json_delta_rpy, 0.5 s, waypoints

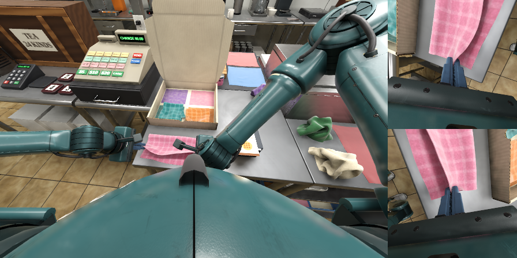R 341 -14 42, 48 16 -86, 88 -9 47, 2. L 369 210 44, 43 -25 -87, -88 8 -46, 2. Base. Head 0 52. Camera 104 0 495, 62 0 -79, 0 -100 0

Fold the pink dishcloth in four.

{"right": {"position": {"x": -16.1, "y": 1.8, "z": -16.9}, "rotation": {"roll": -0.1, "pitch": -1.3, "yaw": 0.1}, "grip": 0.00}, "left": {"position": {"x": -16.9, "y": 0.6, "z": -19.2}, "rotation": {"roll": 0.1, "pitch": -1.4, "yaw": 0.0}, "grip": 0.00}, "base": {"forward": -0.2, "left": 0.0, "turn_left": 0.0}, "head": {"pan": -0.2, "tilt": -0.1}}
